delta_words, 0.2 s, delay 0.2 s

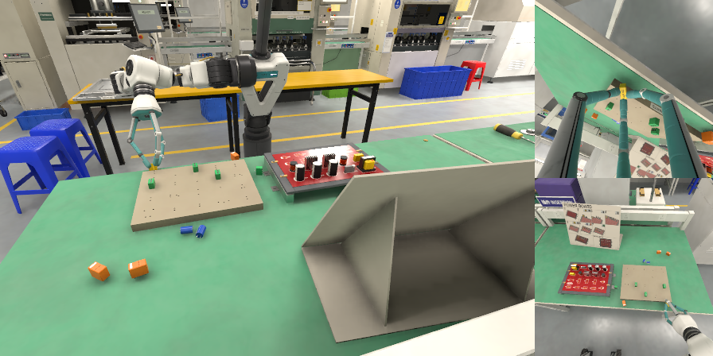R -337 382 702, 17 78 -60, 95 3 31, 10, tips 0 -12 202, 6 8 198, -11 6 199. Base. Camera 398, 0 53 85, 100 0 0

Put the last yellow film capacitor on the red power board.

R left 3 down 8 away 6 tipaway 0 close 10t500518493i486485492m520489491
